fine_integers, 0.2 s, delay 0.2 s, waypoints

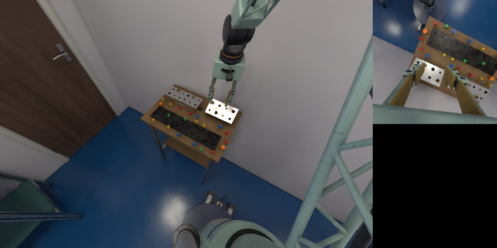R 574 364 1109, 0 -2 -100, -29 96 -2, 70. Base. Head 32 56. Camera 40 248 1647, 48 29 -83, 52 -85 0
57402,36433,110916,4675,-31020,282,7037,0,0,0,5502,9794

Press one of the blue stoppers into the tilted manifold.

57344,37102,110616,4831,-31034,-62,7036,-22,4,0,5502,9794
